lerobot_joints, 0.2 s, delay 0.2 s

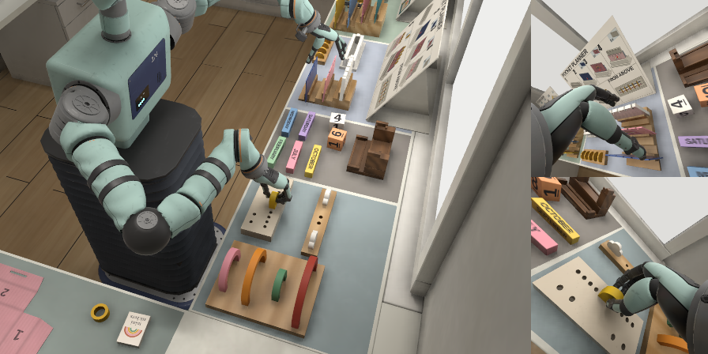R joints 70 53 -66 120 75 -95 109, 473 -101 58, -10 6 -99, 99 7 -9, 15, tips 13 26 104, 19 54 104, 3 53 101. L joints 76 86 -56 123 99 -109 122, 489 320 196, 0 0 -100, -85 -52 0, 81, tips 13 10 103, 18 -89 104, 3 -90 105. Torso joints 230. Base. Camera 710 -839 1016, -22 62 -75, 95 32 -1
{"right_j1.pos": 69.6, "right_j2.pos": 52.9, "right_j3.pos": -65.7, "right_j4.pos": 120.1, "right_j5.pos": 74.7, "right_j6.pos": -95.4, "right_j7.pos": 109.0, "right_grip.pos": 18, "right_thumb_x.pos": 13.2, "right_thumb_y.pos": 26.3, "right_thumb_z.pos": 104.4, "right_index_x.pos": 18.8, "right_index_y.pos": 54.2, "right_index_z.pos": 103.9, "right_middle_x.pos": 2.7, "right_middle_y.pos": 53.2, "right_middle_z.pos": 101.2, "left_j1.pos": 75.9, "left_j2.pos": 85.9, "left_j3.pos": -55.9, "left_j4.pos": 122.9, "left_j5.pos": 98.5, "left_j6.pos": -108.8, "left_j7.pos": 121.9, "left_grip.pos": 100, "left_thumb_x.pos": 12.7, "left_thumb_y.pos": 10.3, "left_thumb_z.pos": 103.3, "left_index_x.pos": 17.8, "left_index_y.pos": -89.1, "left_index_z.pos": 104.2, "left_middle_x.pos": 3.4, "left_middle_y.pos": -89.6, "left_middle_z.pos": 105.2, "t1.pos": 230.5, "forward.pos": 0.0, "left.pos": 0.0, "turn_left.pos": 0.0}

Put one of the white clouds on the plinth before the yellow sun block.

{"right_j1.pos": 75.9, "right_j2.pos": 48.1, "right_j3.pos": -65.0, "right_j4.pos": 111.5, "right_j5.pos": 78.9, "right_j6.pos": -97.8, "right_j7.pos": 107.2, "right_grip.pos": 41, "right_thumb_x.pos": 13.1, "right_thumb_y.pos": 16.6, "right_thumb_z.pos": 104.7, "right_index_x.pos": 17.9, "right_index_y.pos": 61.7, "right_index_z.pos": 105.1, "right_middle_x.pos": 2.7, "right_middle_y.pos": 63.2, "right_middle_z.pos": 104.3, "left_j1.pos": 75.8, "left_j2.pos": 85.9, "left_j3.pos": -55.9, "left_j4.pos": 122.8, "left_j5.pos": 98.5, "left_j6.pos": -108.7, "left_j7.pos": 121.8, "left_grip.pos": 100, "left_thumb_x.pos": 12.7, "left_thumb_y.pos": 10.3, "left_thumb_z.pos": 103.3, "left_index_x.pos": 17.8, "left_index_y.pos": -89.1, "left_index_z.pos": 104.2, "left_middle_x.pos": 3.4, "left_middle_y.pos": -89.6, "left_middle_z.pos": 105.2, "t1.pos": 230.5, "forward.pos": 0.1, "left.pos": 0.0, "turn_left.pos": 0.0}
